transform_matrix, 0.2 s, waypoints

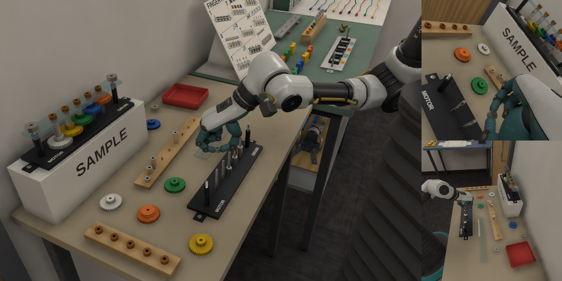R 402 -328 89, 2 -1 -100, 98 -22 2, 3, tips 18 34 106, 19 58 108, 6 45 64, -10 41 58, -21 41 52. Base. Camera 605 302 608, -23 -77 -59, -96 28 0
matrix: 0.221 0.975 0.021 0.402 0.975 -0.221 -0.005 -0.328 -0.001 0.022 -1.000 0.089; gripper: 0.003; thumb: 0.018 0.034 0.106; index: 0.019 0.058 0.108; middle: 0.006 0.045 0.064; ring: -0.010 0.041 0.058; little: -0.021 0.041 0.052
base: 0.000 0.000 0.000

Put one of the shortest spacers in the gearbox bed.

matrix: 0.219 0.975 0.019 0.393 0.976 -0.219 -0.004 -0.315 0.000 0.019 -1.000 0.085; gripper: 0.000; thumb: 0.019 0.037 0.105; index: 0.018 0.055 0.106
